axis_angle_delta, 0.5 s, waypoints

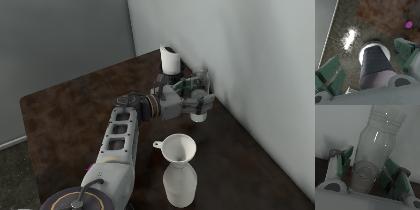R 757 -594 100, 70 -69 -18, -71 -71 0, 72. L 508 -18 491, 0 0 -100, 0 -100 0, 112. Camera 145 -721 711, 63 28 -72, 33 -94 -8

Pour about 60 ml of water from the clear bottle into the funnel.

right position: 0.3 -0.3 0.0; rotation: 0.40 -0.89 -0.21 0.6; gripper: 6.4
left position: 0.0 0.0 0.0
